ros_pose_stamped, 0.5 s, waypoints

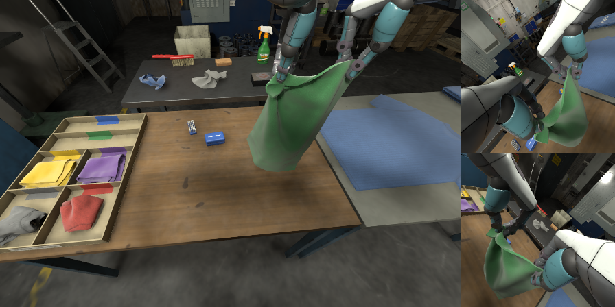R 563 -303 1239, 0 0 -100, 91 41 0, 0, tips 24 46 154, 32 65 156, 7 61 153. L 561 -157 1238, 0 0 -100, -90 43 0, 0, tips 20 -49 152, 31 -67 154, 6 -67 154. Base. Head -6 50. Camera 203 -8 1412, 63 -6 -77, -10 -100 0
right_pose: {position: {x: 0.5632, y: -0.3030, z: 1.2391}, orientation: {x: 0.541, y: 0.841, z: -0.001, w: 0.001}}
right_gripper: {position: 0.0000}
right_thumb: {thumb_x: 0.0236, thumb_y: 0.0461, thumb_z: 0.1545}
right_index: {index_x: 0.0317, index_y: 0.0647, index_z: 0.1555}
right_middle: {middle_x: 0.0067, middle_y: 0.0606, middle_z: 0.1532}
left_pose: {position: {x: 0.5608, y: -0.1569, z: 1.2384}, orientation: {x: 0.535, y: -0.845, z: -0.002, w: 0.000}}
left_gripper: {position: 0.0000}
left_thumb: {thumb_x: 0.0198, thumb_y: -0.0486, thumb_z: 0.1524}
left_index: {index_x: 0.0312, index_y: -0.0667, index_z: 0.1542}
left_middle: {middle_x: 0.0055, middle_y: -0.0674, middle_z: 0.1539}
base: {forward: 0.0000, left: 0.0000, turn_left: 0.000}
head: {pan: -0.099, tilt: 0.881}

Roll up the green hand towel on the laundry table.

right_pose: {position: {x: 0.5793, y: -0.3036, z: 1.2391}, orientation: {x: 0.541, y: 0.841, z: -0.002, w: 0.001}}
right_thumb: {thumb_x: 0.0247, thumb_y: 0.0779, thumb_z: 0.1414}
right_index: {index_x: 0.0284, index_y: 0.0431, index_z: 0.1461}
right_middle: {middle_x: 0.0066, middle_y: 0.0541, middle_z: 0.1498}
left_pose: {position: {x: 0.5787, y: -0.1590, z: 1.2384}, orientation: {x: 0.542, y: -0.840, z: 0.005, w: 0.006}}
left_thumb: {thumb_x: 0.0238, thumb_y: -0.0736, thumb_z: 0.1417}
left_index: {index_x: 0.0290, index_y: -0.0498, index_z: 0.1468}
left_middle: {middle_x: 0.0063, middle_y: -0.0594, middle_z: 0.1498}
base: {forward: -0.0001, left: 0.0000, turn_left: 0.000}
